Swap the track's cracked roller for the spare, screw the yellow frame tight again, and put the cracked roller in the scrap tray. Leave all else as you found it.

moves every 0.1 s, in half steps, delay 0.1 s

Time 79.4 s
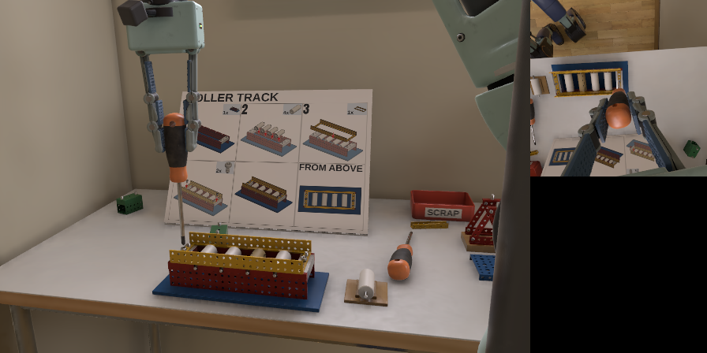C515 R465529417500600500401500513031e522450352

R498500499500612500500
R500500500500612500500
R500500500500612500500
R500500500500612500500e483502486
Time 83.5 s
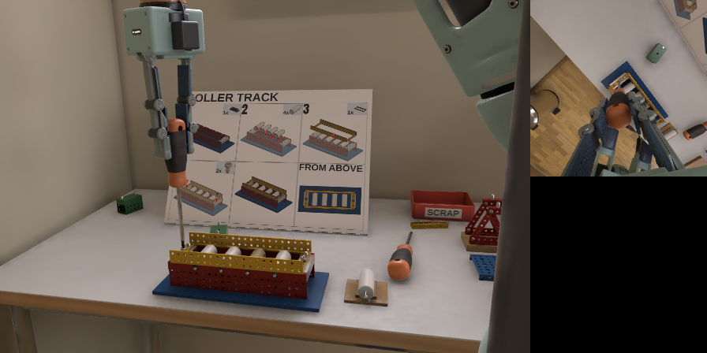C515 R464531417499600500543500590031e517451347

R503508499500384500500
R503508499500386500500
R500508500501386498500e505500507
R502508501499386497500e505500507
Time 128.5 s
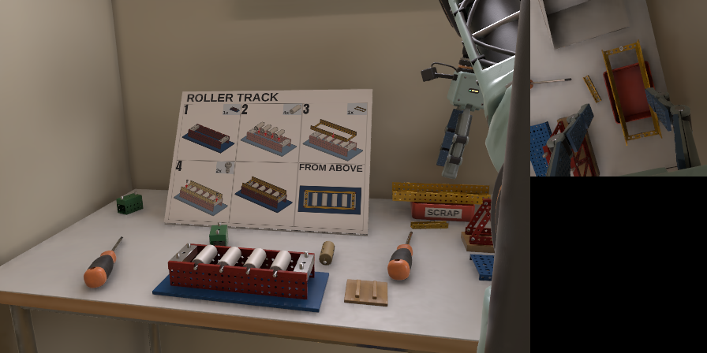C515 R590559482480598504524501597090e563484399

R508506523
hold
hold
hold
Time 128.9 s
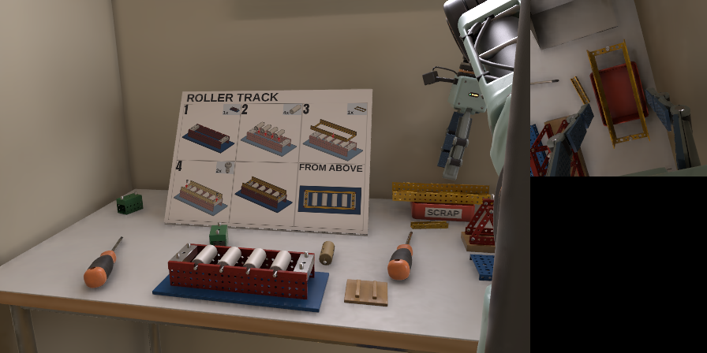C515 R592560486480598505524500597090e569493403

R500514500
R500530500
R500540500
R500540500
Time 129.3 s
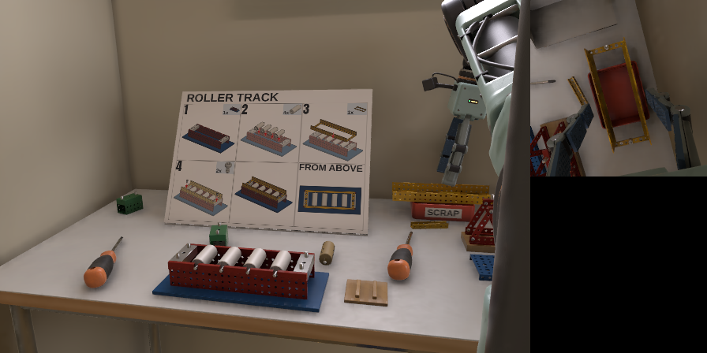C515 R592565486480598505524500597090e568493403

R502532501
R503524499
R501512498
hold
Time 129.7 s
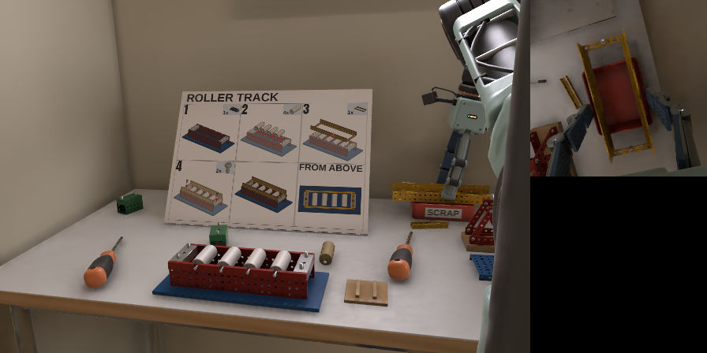C515 R592571486480598505524500597090e567494404

hold
R502500501500500500470
hold
hold
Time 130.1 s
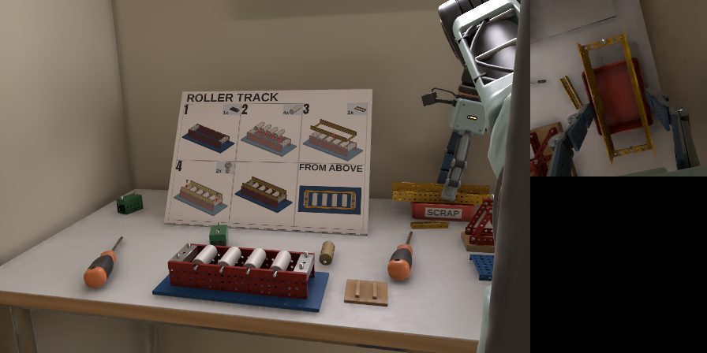C515 R592571486480598505524500597083e567494404

hold
hold
hold
hold
R500494500
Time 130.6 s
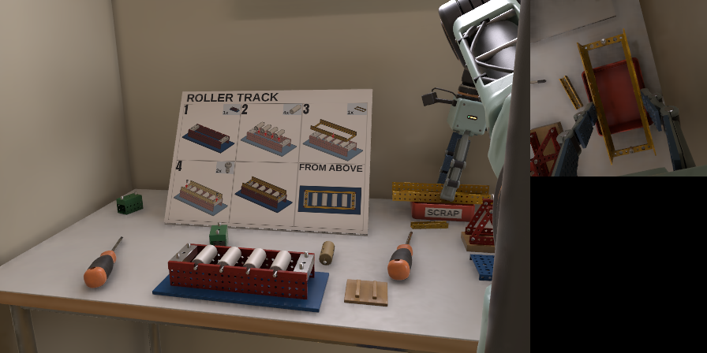C515 R592571486480598505524500597073e567494404

R500488500
R500480500
R500478500
R500478500
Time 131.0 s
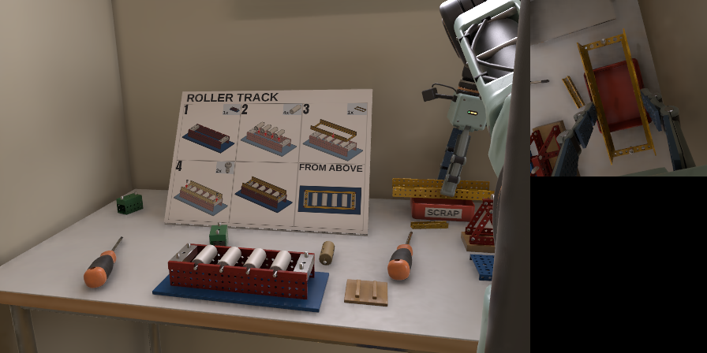C515 R592568486480598505524500597073e568494403

R500480500
R500488500
hold
hold
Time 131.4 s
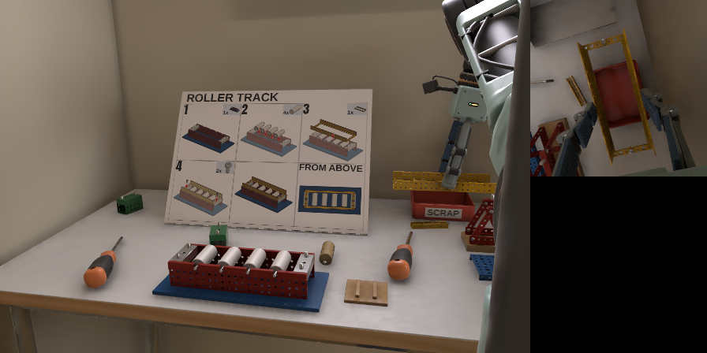C515 R592565486480598505524500597073e568493403

hold
hold
R498482499
R498464495
R492448468
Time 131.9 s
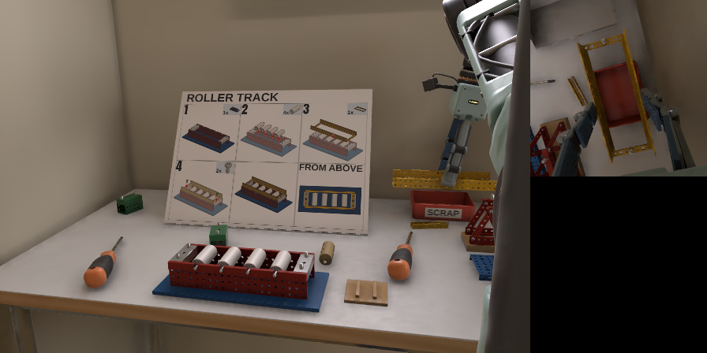C515 R592562486480598505524500597073e568492403

R484444441e451412457
R476444418e441400442
R472456409498500499500
R466468404
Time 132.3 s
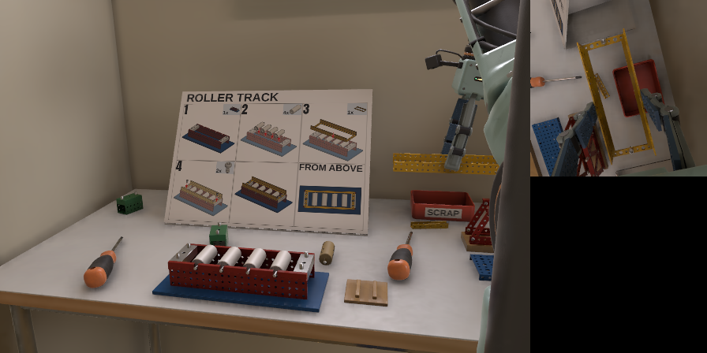C515 R588551472480598506525499597073e560475394

R462476404
R460486403
R456492402
R449496406
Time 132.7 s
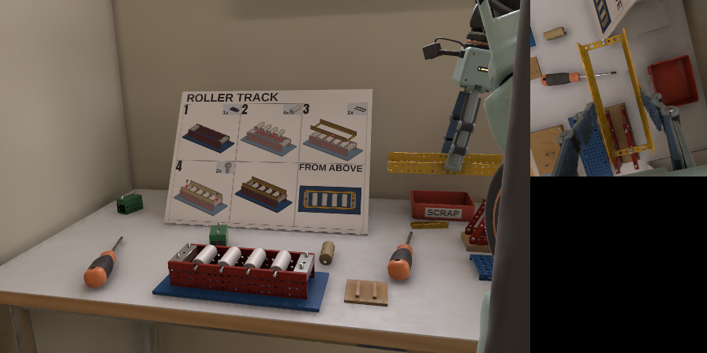C515 R579547450480598506525499597073e551457375

R444498412
R431498423
R417500438
R405502452
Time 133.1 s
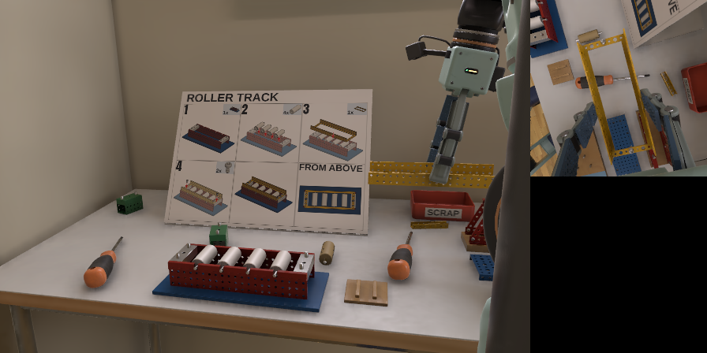C515 R565547432480598506525499597073e548446355

R402502466500502500500
R397504471
R396504472499500502500
R398504473
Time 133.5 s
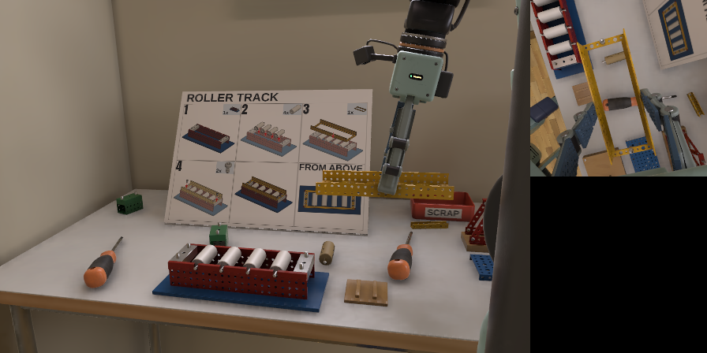C515 R540548424481598506525499597073e548442340

R395504474
R398504473
R398504473
R396504472
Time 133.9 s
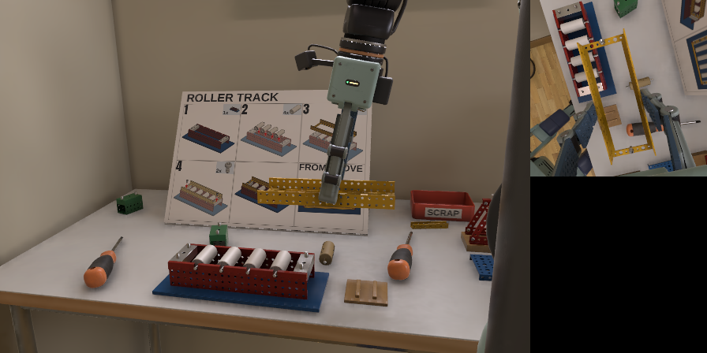C515 R520549419481598506525499597073e547441337

R396506472
R400514474
R408526477e464508507
R434546482
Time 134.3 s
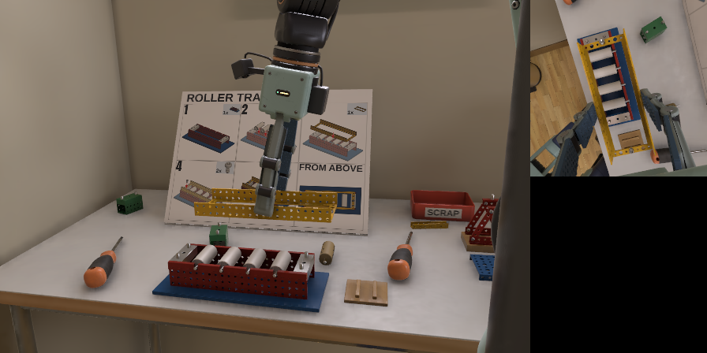C515 R495552412481598506525500597073e540442338

R462564490502500501500
R486558497
R498540499
R503520499
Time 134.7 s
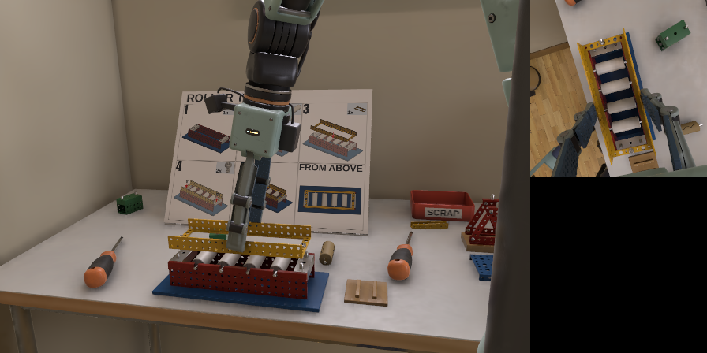C515 R490563411481598506525499597073e534444341

hold
hold
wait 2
R499500502498498499500
R501502503
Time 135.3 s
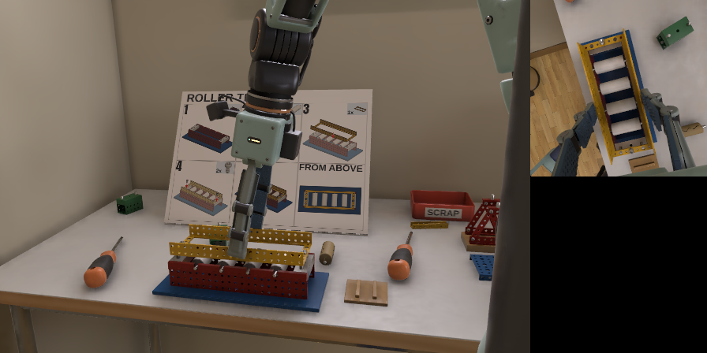C515 R490565411480598506525499597073e533444342

R501506503
R500508500
R501506498
R501504498
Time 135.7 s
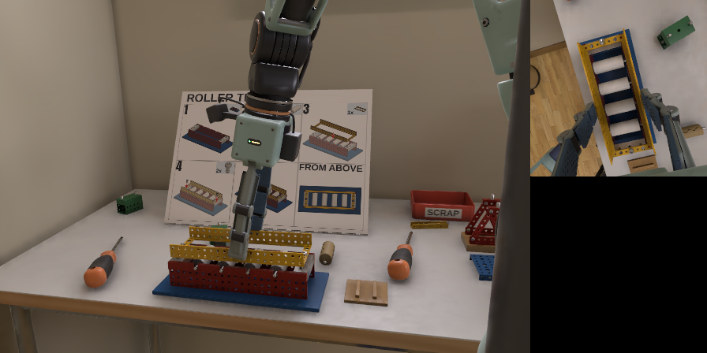C515 R490566411480598505524500597073e532445343

hold
hold
hold
R498506499500502500500
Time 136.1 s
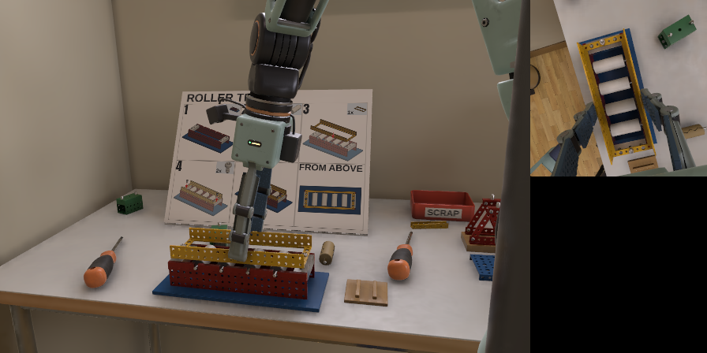C515 R490566411481598505524500597073e532445344

hold
hold
hold
hold
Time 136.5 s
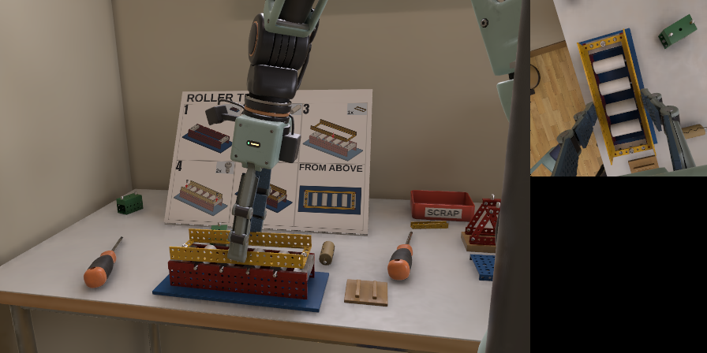C515 R490567411481598505525500597073e532445344

R500502500501502503500
hold
R498500499
R498500499
